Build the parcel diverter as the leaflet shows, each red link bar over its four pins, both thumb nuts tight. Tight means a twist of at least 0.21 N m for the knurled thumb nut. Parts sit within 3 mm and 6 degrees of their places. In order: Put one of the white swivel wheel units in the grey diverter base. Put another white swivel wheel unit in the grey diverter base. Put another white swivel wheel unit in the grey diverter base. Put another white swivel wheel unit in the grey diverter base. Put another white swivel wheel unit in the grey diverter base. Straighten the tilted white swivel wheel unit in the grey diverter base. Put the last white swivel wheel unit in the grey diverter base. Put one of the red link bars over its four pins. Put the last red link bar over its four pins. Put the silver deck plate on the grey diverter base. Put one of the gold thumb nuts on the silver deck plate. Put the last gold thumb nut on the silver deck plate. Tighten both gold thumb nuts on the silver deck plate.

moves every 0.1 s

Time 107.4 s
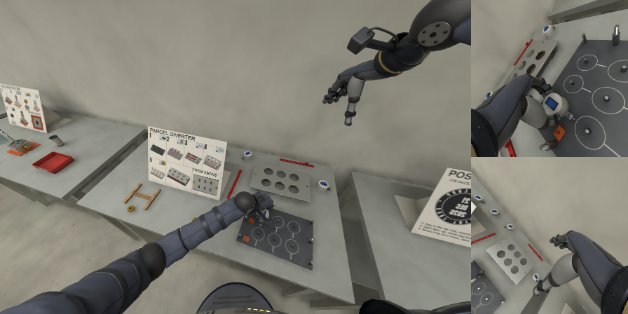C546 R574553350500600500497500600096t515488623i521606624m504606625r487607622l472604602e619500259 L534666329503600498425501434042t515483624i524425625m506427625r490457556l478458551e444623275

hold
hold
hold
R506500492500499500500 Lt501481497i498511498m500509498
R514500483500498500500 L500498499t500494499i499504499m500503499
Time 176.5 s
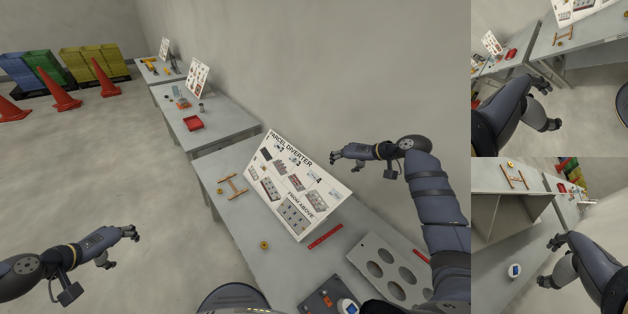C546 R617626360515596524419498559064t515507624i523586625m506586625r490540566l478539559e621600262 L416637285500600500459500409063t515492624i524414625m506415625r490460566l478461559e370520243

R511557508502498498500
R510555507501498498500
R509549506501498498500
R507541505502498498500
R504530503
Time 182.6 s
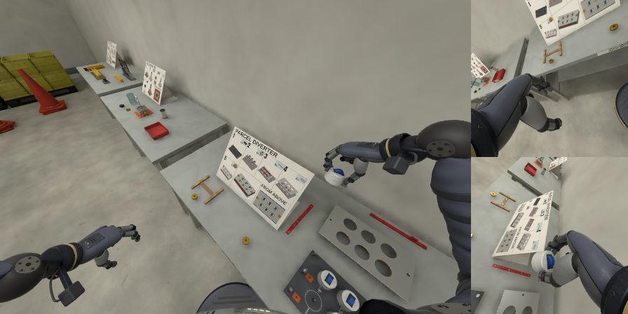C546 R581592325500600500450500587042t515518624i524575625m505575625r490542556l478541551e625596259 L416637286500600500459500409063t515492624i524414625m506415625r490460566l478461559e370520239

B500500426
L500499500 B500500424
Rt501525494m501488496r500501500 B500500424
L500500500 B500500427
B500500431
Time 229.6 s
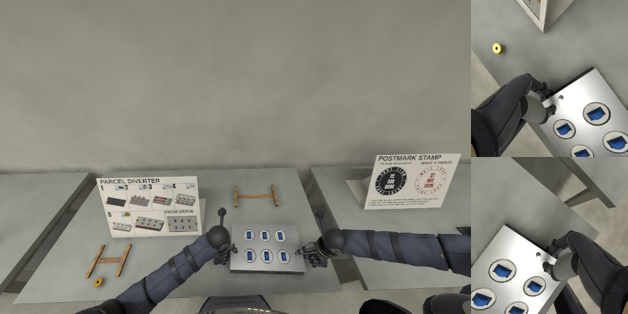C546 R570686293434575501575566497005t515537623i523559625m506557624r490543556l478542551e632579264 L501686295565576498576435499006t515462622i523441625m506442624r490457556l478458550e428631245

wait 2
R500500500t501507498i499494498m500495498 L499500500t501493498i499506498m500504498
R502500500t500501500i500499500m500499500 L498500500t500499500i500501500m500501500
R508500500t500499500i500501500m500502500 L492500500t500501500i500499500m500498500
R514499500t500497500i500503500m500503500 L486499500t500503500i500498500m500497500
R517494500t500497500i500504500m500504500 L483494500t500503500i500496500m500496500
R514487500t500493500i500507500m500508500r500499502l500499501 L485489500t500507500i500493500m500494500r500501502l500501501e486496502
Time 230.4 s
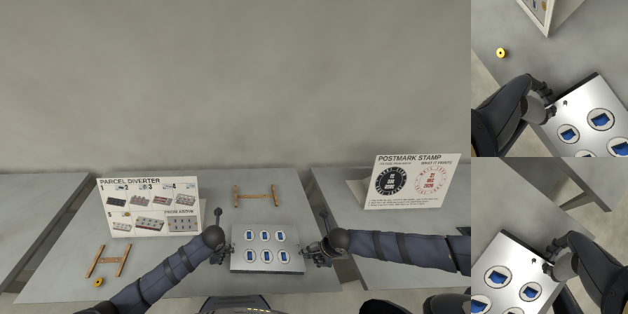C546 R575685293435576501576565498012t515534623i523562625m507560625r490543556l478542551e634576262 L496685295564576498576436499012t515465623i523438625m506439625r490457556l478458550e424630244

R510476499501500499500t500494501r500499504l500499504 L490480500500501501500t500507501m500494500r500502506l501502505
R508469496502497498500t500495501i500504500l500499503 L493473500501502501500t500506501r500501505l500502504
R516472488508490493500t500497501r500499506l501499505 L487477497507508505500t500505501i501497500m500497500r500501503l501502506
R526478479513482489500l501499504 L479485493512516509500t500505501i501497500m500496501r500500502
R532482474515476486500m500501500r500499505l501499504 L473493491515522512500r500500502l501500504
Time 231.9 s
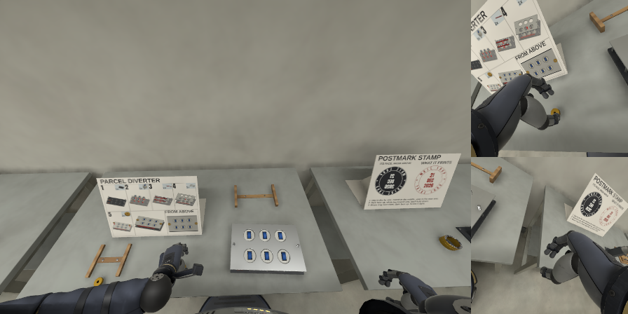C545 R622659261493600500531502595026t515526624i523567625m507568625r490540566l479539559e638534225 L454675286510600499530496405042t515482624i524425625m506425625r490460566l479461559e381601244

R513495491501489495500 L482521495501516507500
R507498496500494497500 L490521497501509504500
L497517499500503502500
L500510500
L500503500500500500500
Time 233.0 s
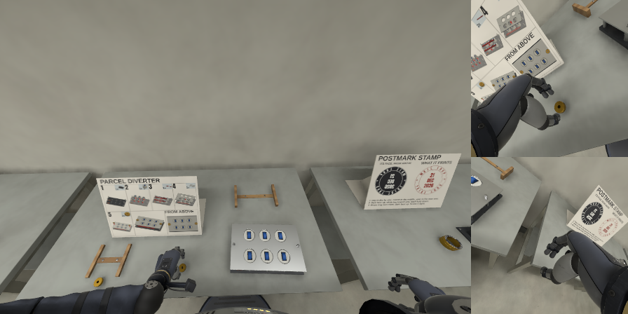C546 R626657258500600500517500599026t515526624i523567625m507568625r490540566l479539559e638532223 L447686284500600500509500400044t515482624i524424625m506423625r490459566l479461559e380600243

L502521500
L501517500t500496500i500505500m500504500
L500510499t500489500i500511500m500511500
Lt500495500i500502500m500502500r500500499
Li500503500m500502500r500501500
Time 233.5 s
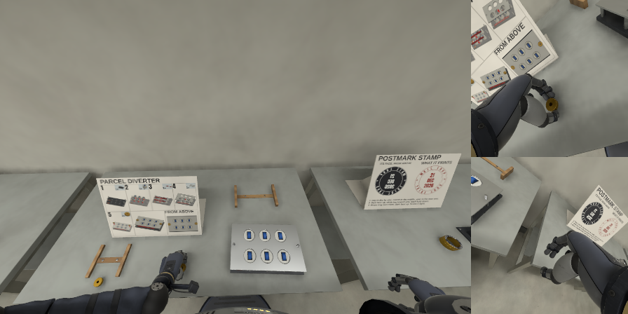C546 R626657258500600500517500599026t515526624i523567625m507568625r490540566l479539559e638532223 L448694283500600500509500400030t515476624i524431626m506430625r490459566l479461559e383604242

Lt500500499i500502500m500501500
Lt500493499i499506499m500506499r500500499l500500499
Lt500498500i500504500m500503500r500499500l500500501
Lt500497501m500503500
Lt500497499i500503499m500502499l501500500
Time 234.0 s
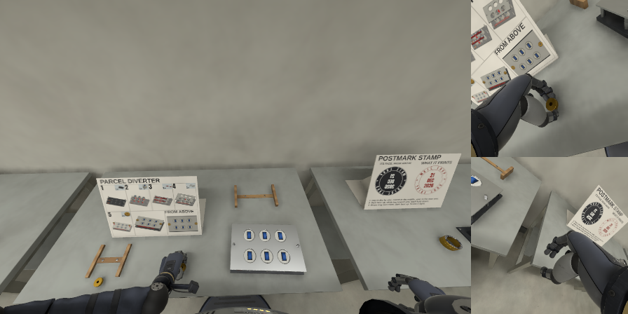C546 R626657258500600500517500599026t515526624i523567625m507568625r490540566l479539559e638532223 L448694283500600500509500400026t515474625i524434626m506433625r490459566l478461560e383604242

Lt501490497i499505498m500505498r500500497l501500497
Lt501485495i499507497m500507497
Li499507498
L500498500t501485496i499508498m500508497r500500497l501500497
L500491500
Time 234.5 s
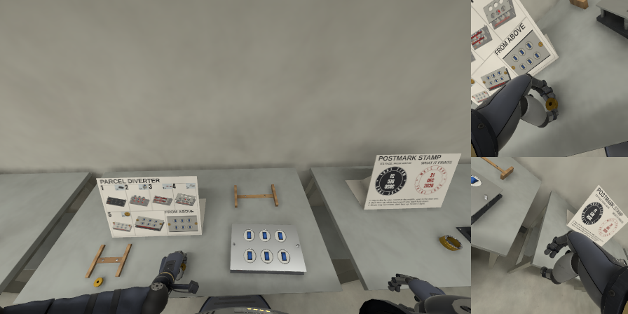C546 R626657258500600500517500599026t515526624i523567625m507568625r490540566l479539559e638532223 L448693283500600500510500400023t515472624i524435625m507434625r490460562l479461556e383604242

L500481500r500500497e493491503
L499470501r500500497l500500498e490486503
L501463501500501500500e489484502
L514463506500507500500t502485496m499507498r499499497l500499498
L530468510499514500500
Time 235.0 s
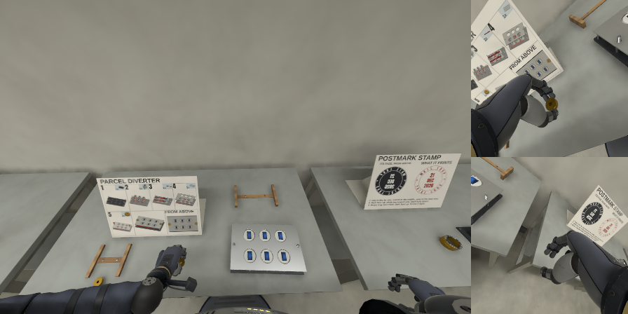C546 R626657258500600500517500599026t515526624i523567625m507568625r490540566l479539559e638532223 L452676285500600500502500400023t515472624i524435625m506434625r490459558l479460552e378597244

L543481516500520500500
L552495519500525500500r500499499l500499499e520518529
L555501519500526500500e525518535
L555500519500526499500e527515538
L554499519500526499500r500499499l500499499e529511539
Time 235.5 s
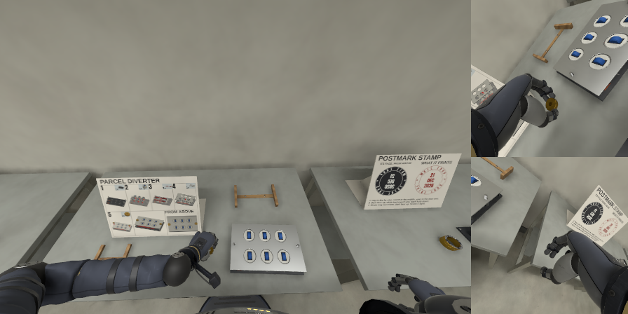C546 R626657258500600500517500599026t515526624i523567625m507568625r490540566l479539559e638532223 L478673294500600500461500408023t515472624i524435625m506434625r490458557l479459551e390606260

L552499519500525500500e531507540
L545500517500522500500e529502537
L537503514500518499500e525500530
L525507510500512499500
L513509506500507499500
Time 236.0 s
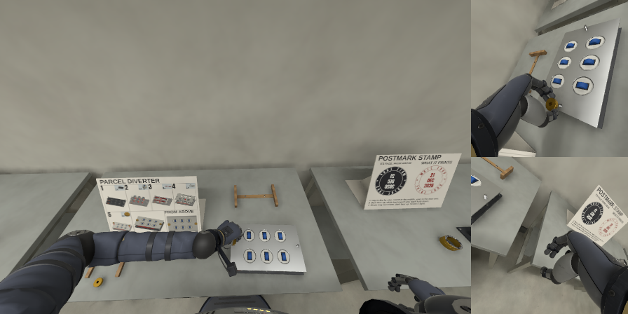C546 R626657257500600500517500599026t515526624i523567625m507568625r490540566l479539559e637532223 L501675302500600500429500430023t515472624i524435625m506434625r490458556l478458551e404608278

L505507501
hold
L499500500
hold
hold
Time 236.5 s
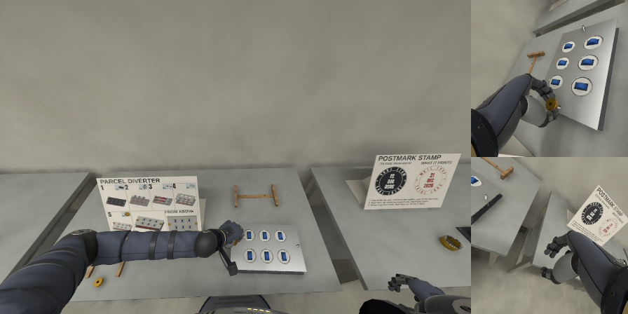C546 R626657258500600500517500599026t515526624i523567625m507568625r490540566l479539559e638532223 L502676303500600500428500431023t515472624i524435625m506434625r490458556l478458551e406608278

hold
L500504499
L499507497
L499507497
L500507499
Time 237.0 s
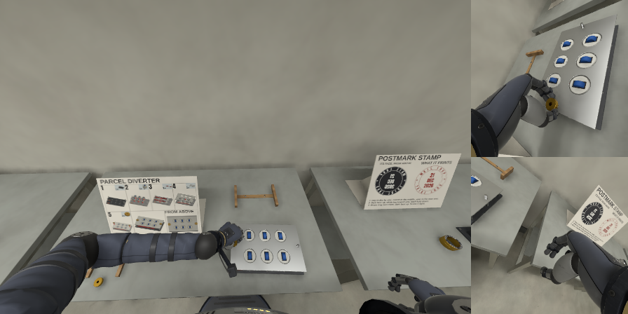C546 R626657258500600500517500599026t515526624i523567625m507568625r490540566l479539559e638532223 L502679302500600500428500431023t515472624i524435625m506434625r490458556l478458550e406609277

L501507500
L500506501500502500500
L500503500500511500500
L500501500500522500500
L500502500500534500500e502463541
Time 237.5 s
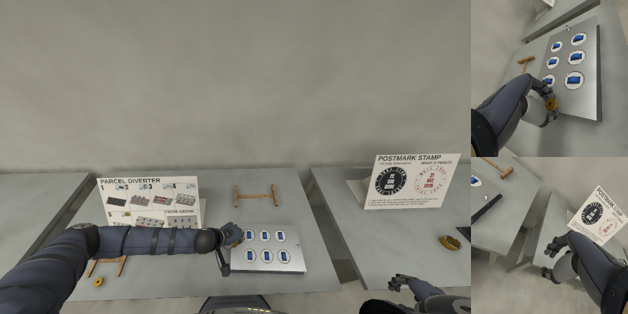C545 R627657258500600500517500599026t515526624i523567625m507568625r490540566l479539559e638532223 L502681302500600500413500450022t516472624i524436625m506434625r490458556l478458550e406606282

L500501499499542500500
L500501500499539500500
L500501500499531500500
L499500501500519500500
Lt499485496
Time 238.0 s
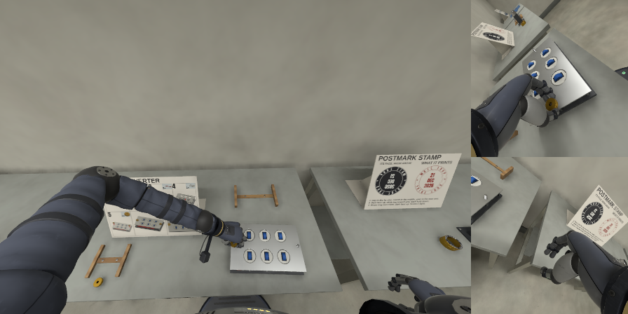C546 R626657258500600500517500599026t515526624i523567625m507568625r490540566l479539559e637532223 L501681302500600501400500503022t518472624i524436625m506435625r490458556l478458550e418579307

hold
hold
Lt498489497i499505499m501504498r500499500
Lt499495499i499502499m500502499
L500500501t500501500i500501500m500501500r500501500
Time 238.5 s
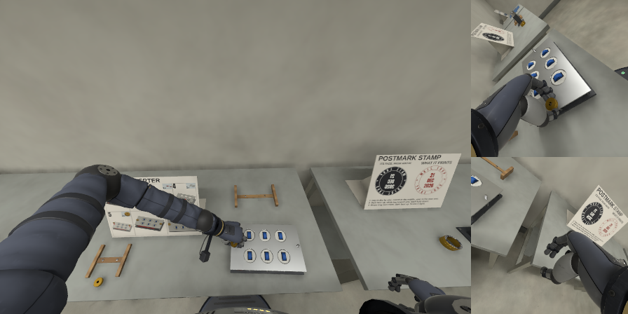C546 R626657258500600500517500599026t515526624i523567625m507568625r490540566l479539559e638532223 L501681302500600500400500503023t517472624i524435625m506434625r490457556l478458550e419579307

Lt500502500i500499500m499499500r500501500
L500500500t500503500i500498500m500498500
Lt500504500i500496500m500496500
Lt499508500i500490500m500492500r500501502l500500502
Lm500493500r500501506l500501503
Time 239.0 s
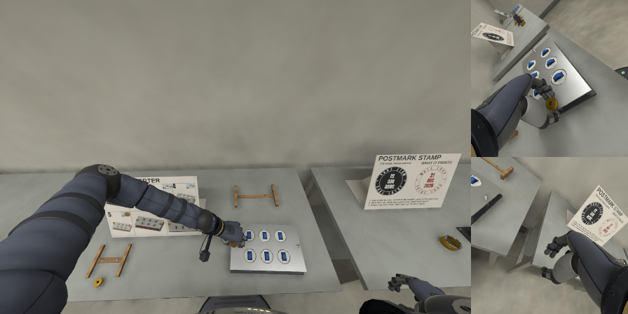C546 R626657258500600500517500599026t515526624i523567625m507568625r490540566l479539559e638532223 L501681302500600500400500503037t517479624i525427625m505427625r490459557l478458552e419578307

Lt499505500i499494500m501495500r500501505l501502506
Lt499502500l500501503
Lr500500502l501502503
L499493500r500500502l501501503
L497483499
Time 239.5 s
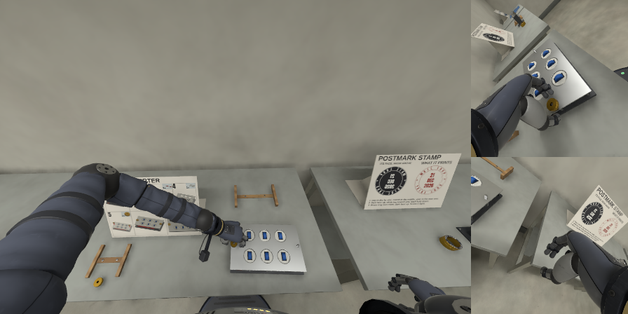C546 R626657258500600500517500599026t515526624i523567625m507568625r490540566l479539559e638532223 L501679302500600500400500503044t516483624i524424625m506424625r490459563l479461558e419578307

L486482497500494500500r500500502l500500502
L470487494500487500500r500500502
L454493490500482500500l500500501
L444498487500478500500r500500502
L440501486500475500500
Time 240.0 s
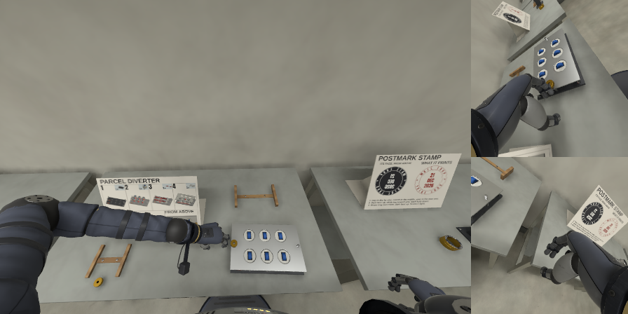C546 R627657258500600500517500599026t515526624i523567625m507568625r490540566l479539559e638532223 L480674298500600500404500472044t515483624i524424625m506424625r491459566l479461559e392583288

L440502486500475500500e451503431
L441502485500475501500e460494434
L441501485500475501500
L440501486500475500500
L440501487500475500500
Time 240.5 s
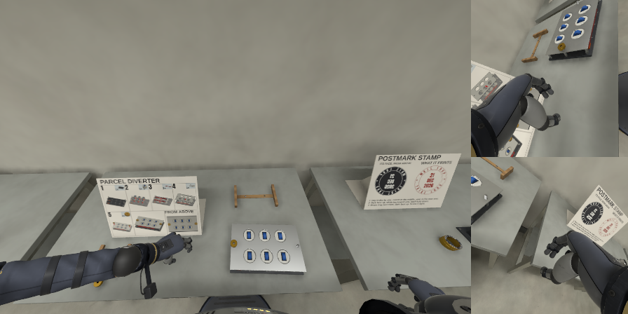C546 R626657258500600500517500599026t515526624i523567625m507568625r490540566l479539559e637532223 L449674291500600500425500434044t515483624i524424625m506424625r491459566l479461559e370579252

L441502486500475500500
L441501486500475500500
L442501487500475500500
L443501487500475500500
L442501487500475500500
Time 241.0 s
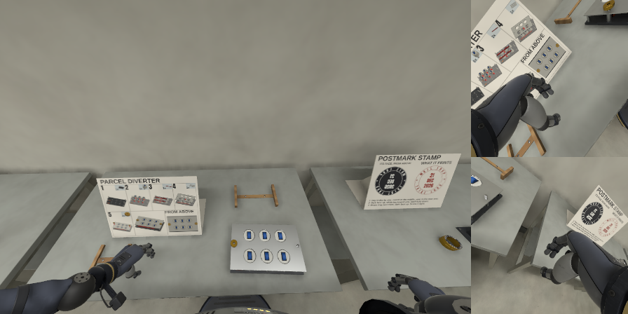C546 R626657258500600500517500599026t515526624i523567625m507568625r490540566l479539559e638532223 L413675283500600500468500405044t515483624i524424625m506424625r491459566l479461559e364564234

L441500487500475500500
L440501486500474500500
L440502486500474500500
L441502486500475500500
L443501487500476501500
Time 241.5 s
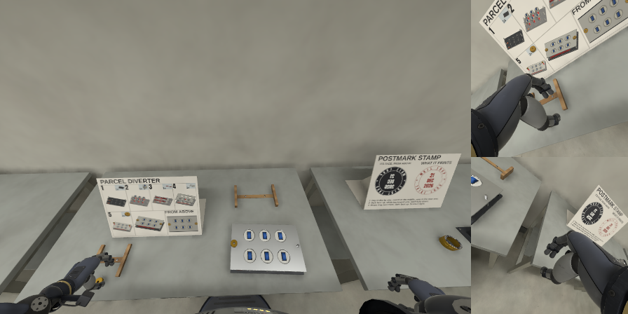C546 R626657258500600500517500599026t515526624i523567625m507568625r490540566l479539559e638532223 L384675276501600500511500401044t515483624i524424625m506424625r491459566l479461559e364553233

L452508489500479501500
L464518492500484500500
L479522496500491500500
L492520498
L499513499499499501500
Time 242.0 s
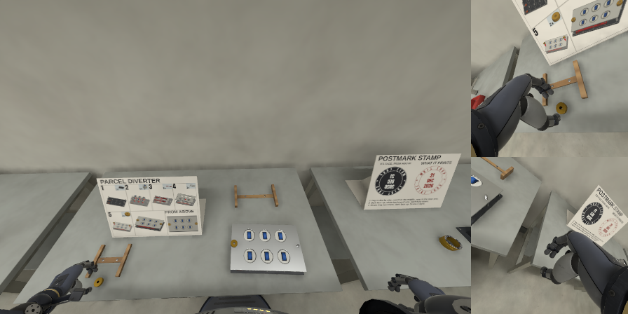C546 R626657258500600500517500599026t515526624i523567625m507568625r490540566l479539559e638532223 L367684273500600500535500406044t515483624i524424625m506424625r491459566l479461559e364559232

hold
L501500501500500500500
hold
L500500500
hold
L501507499
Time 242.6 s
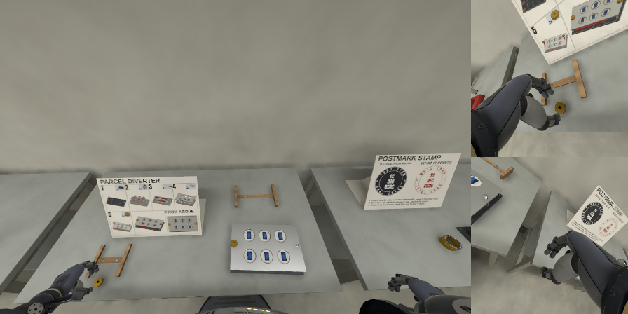C546 R626657258500600500517500599026t515526624i523567625m507568625r490540566l479539559e638532223 L367685273500600500535500406044t515483624i524424625m506424625r491459566l479461559e364561232

L502516499
L502520499
L501519499
L500512500
L500505500
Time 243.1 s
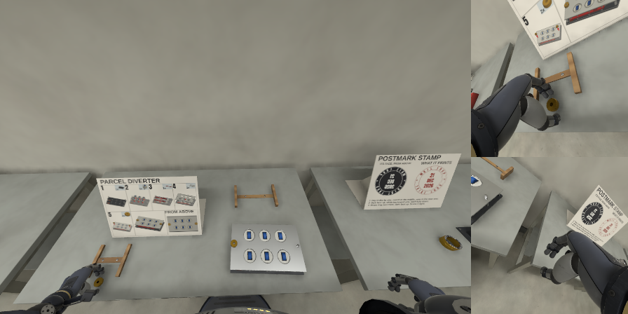C546 R626657258500600500517500599026t515526624i523567625m507568625r490540566l479539559e638532223 L368693272500600500535500406044t515483624i524424625m506424625r491459566l479461559e366569232

hold
Lt500499500i500501500m500501500
Lt500490500i500510500m500509500
Lt500497500i500501500m500501500
Lt499501500i500501500m500501500
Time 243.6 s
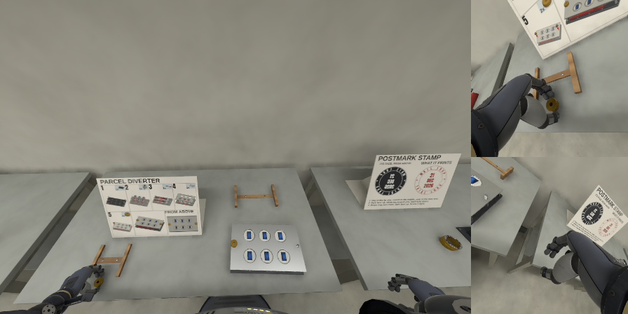C546 R626657258500600500517500599026t515526624i523567625m507568625r490540566l479539559e638532223 L368694272500600500535500406034t516478624i524429625m506429625r491459566l479461559e366569232

Lt499497500i500505500m500504500
Lt500497500i500505500m500504500
Lt500496500i500505500m500505500
Lt500496500i500503500m500504500
Lm500503500
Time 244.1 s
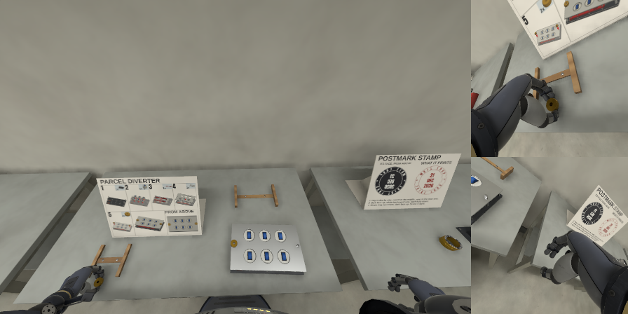C546 R626657258500600500517500599026t515526624i523567625m507568625r490540566l479539559e638532223 L368694272500600500535500406027t515475624i524433625m506433625r491459566l479461559e366569232

Lt500496500
Lt501495499i500503499m500502499r500500499
Lt501489497i499506498m500505498r499500497l500500498
Lt501484496i499508498m499508497l501500497
Lt501485496r500500497
L500499500t501485496i499509498m500508497r500500497l501499497
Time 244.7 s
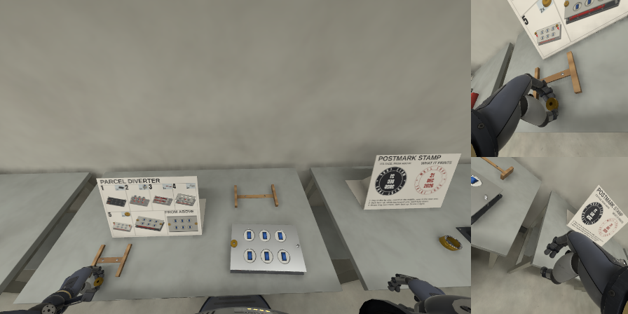C546 R626657258500600500517500599026t515526624i523567625m507568625r490540566l479539559e638532223 L368694272500600500535500406022t515472624i524435625m506435625r490460563l479461557e366569232

L500493500
L500484500t501486496i499508498m500507498r500500497l500500498
L500472500t501487497i499507498r500500497l500500498
L500462500t501489497i499506498m500506498l500500498
L503458503500502500500t501490498r500499497l500499498
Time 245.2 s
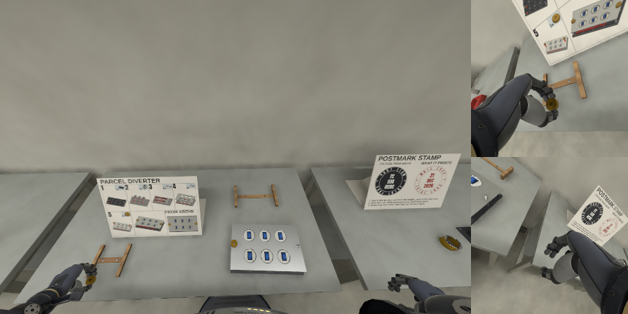C546 R626657258500600500517500599026t515526624i523567625m507568625r490540566l479539559e638532223 L368682272500600500535500406022t515473624i524436625m506435625r490460559l479460553e364558232

L509457508500504500500t501492498i499505499m500504499
L514463513500506500500i499504499l500499499
L518471517500508500500t501492498r500499499l500499499
L519476518500509499500t501493499i499504499
L519477518500509499500m500503499r499499499
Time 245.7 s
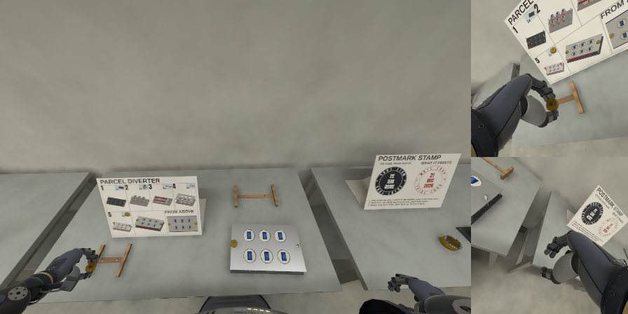C546 R626657258500600500517500599026t515526624i523567625m507568625r490540566l479539559e638532223 L375664279500600500523500403023t515474624i524436625m506435625r490458557l478459551e364541233

L520478518500509500500i499503499r499499500
L520478518500509500500t501494498l500500501
L520478518500509499500t501495499i500502500m500502499r500500501
L520477518500509499500t501496499r500501502l501501502
L519477518500509500500t500493499i500504499m500503499
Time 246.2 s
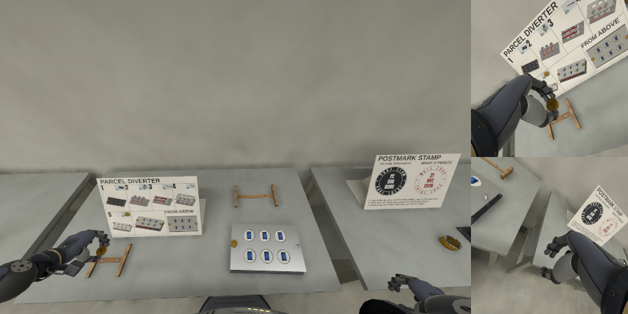C546 R626657258500600500517500599026t515526624i523567625m507568625r490540566l479539559e638532223 L387650290500600500504500400024t515474624i524435626m506435625r490458558l478459553e366533234

L519477518500508500500t500491498l501500500
L519478519501508500500i499505499m500505499r500499499l500499499
L519478518501509500500t501492498i499504499m500504499r500499498
L519477517500509499500t501493499
L519477518500509499500t501495499i499503499m500503499r500499500
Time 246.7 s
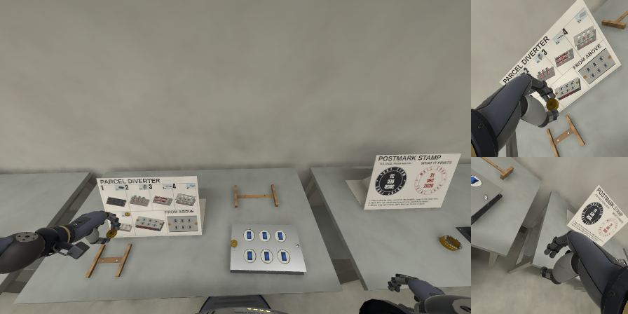C546 R626657258500600500517500599026t515526624i523567625m507568625r490540566l479539559e638532223 L398637300500600500488500401023t515474624i524436626m507435626r490458557l478459552e369524239

L520478519500509500500r500500501l501501501
L520478519500509500500t500496499i499502499m500502499r500501502l501501502
L520478518500509500500r500501503l501501503
L519477518500509500500
L519477518500508499500t501492499i500504500m500504499l500500501
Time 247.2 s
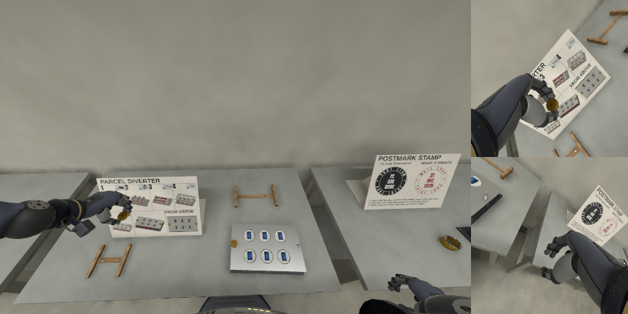C546 R626657258500600500517500599026t515526624i523567625m507568625r490540566l479539559e638532223 L408626309499600500472500404024t515474624i523436625m507435625r490458560l479460555e375513249

L519477518500508499500t501488497i500505499m500505498r500500499l500499499
L518478518500509500500r500499497l500500498
L518478518501509500500t501492498l500499498
L516481515501507499500t500494499i499504499m500504499l500499498
L513486511500505499500t500495499i499503499m500503499
